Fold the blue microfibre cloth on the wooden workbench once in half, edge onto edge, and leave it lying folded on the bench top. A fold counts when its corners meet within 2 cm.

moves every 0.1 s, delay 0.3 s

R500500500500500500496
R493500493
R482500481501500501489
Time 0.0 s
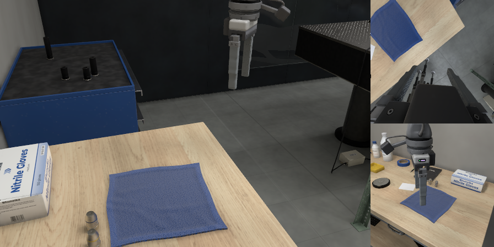C529 R532572431500600500546500589080e594465392

R471500469501501502500
R465500463501501502494
R461501460501501503500
R460502459502501503493
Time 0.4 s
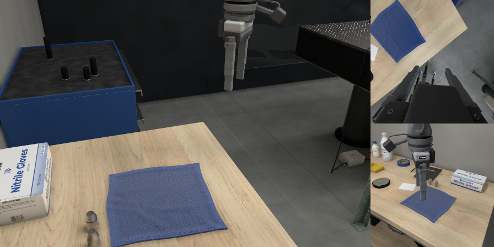C529 R526572425499600501547500588069e591465389

R461503460502501504500
R461504460502501504494
R461506460502502504500
R462507460502502504494
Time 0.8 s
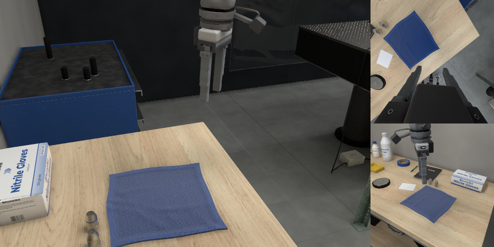C529 R510573408495600503548500588056e584467383

R462510461502501504500
R462513461502501505494
R463518462503501505500
R465522464503502504496
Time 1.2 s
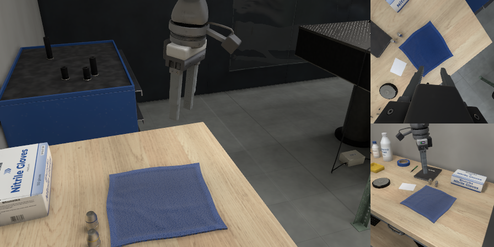C529 R494576391490599506550500587044e574471376

R467527466502502504500
R469533468502501504500
R473539472502501504500
R478545477502501504500
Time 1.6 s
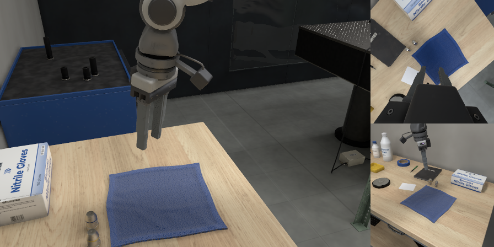C529 R479585376484598510552499585034e563480367

R484546483501501503500
R489544488501501502500
R492540493501500502500
R495534496
